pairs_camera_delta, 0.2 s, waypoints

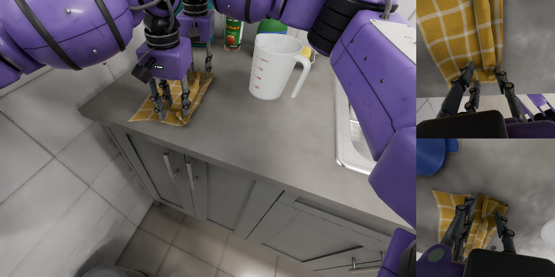R -33 -222 598, 0 63 78, 98 17 -14, 49. L -87 -84 484, 0 63 77, 98 17 -13, 43. Camera 353, 0 -63 -78

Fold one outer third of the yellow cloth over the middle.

R: position x=-15 y=+0 z=+0 rotation rx=-0.2 ry=-0.5 rz=-0.8 | L: position x=-15 y=-4 z=+3 rotation rx=+0.1 ry=+0.3 rz=-0.2 grip=+8
